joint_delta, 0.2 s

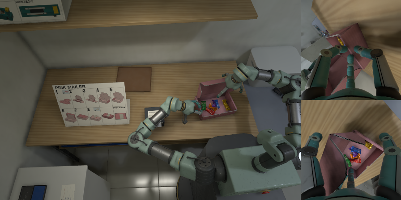R joints 100 21 -78 100 -141 130 26, 520 -69 158, 25 -5 -97, -97 -9 -25, 142, tips 0 -82 146, 71 41 147, -71 41 147. L joints 61 57 -57 120 -95 70 129, 434 118 72, 7 -77 -64, -6 64 -77, 19, tips 0 17 146, 15 -10 146, -15 -10 147. Torso joints 247. Base. Camera -106 439 1192, 50 -2 -86, -11 -99 -4

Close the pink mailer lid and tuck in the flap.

R500501500499500499499500t500500500i500500500m500500500 L488499495498494492496499t500499500i500502500m500501500 B500500500
